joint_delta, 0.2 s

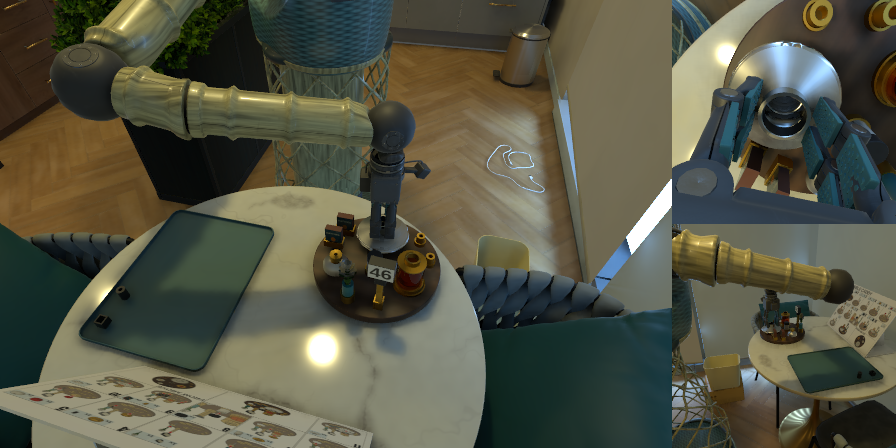R joints 76 34 83 112 73 81 9, 624 -20 831, 0 1 -100, 95 -32 0, 50. Torso joints 716. Camera 1169 -229 1431, -68 13 -72, 22 98 -3

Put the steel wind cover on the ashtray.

R510503511511513514503500 T501
